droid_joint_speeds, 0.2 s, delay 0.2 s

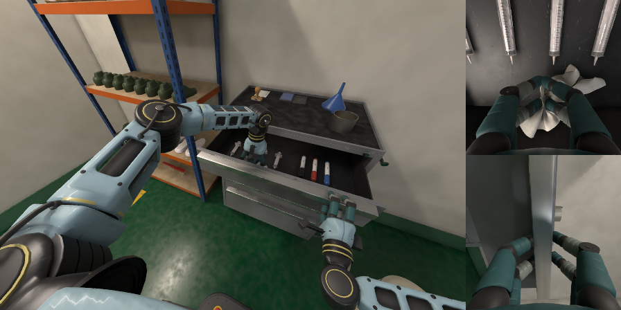R joints 72 47 -118 131 142 94 -70, 486 -141 97, 100 0 1, -1 0 100, 7, tips 19 -7 130, 19 17 130, -19 17 130, -19 -7 130. L joints 99 21 -113 62 -73 77 -52, 588 147 40, 0 0 -100, 0 -100 0, 0, tips 19 2 132, 19 -7 133, -19 -8 125, -19 10 126. Torso joints 624. Camera 131 34 511, 67 31 -67, 41 -91 0

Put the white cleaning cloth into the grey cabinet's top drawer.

[0.00, 0.00, 0.00, 0.00, 0.00, 0.00, 0.00, 1.00, 0.000, 0.000, 0.000, 0.000, 0.000, 0.000, 0.000, 0.000, 0.000, 0.000, 0.000, 0.000, 0.00, 0.00, 0.00, 0.00, 0.00, 0.00, 0.00, 1.00, 0.000, 0.000, 0.000, 0.000, 0.000, 0.000, 0.000, 0.000, 0.000, 0.000, 0.000, 0.000, 0.000]
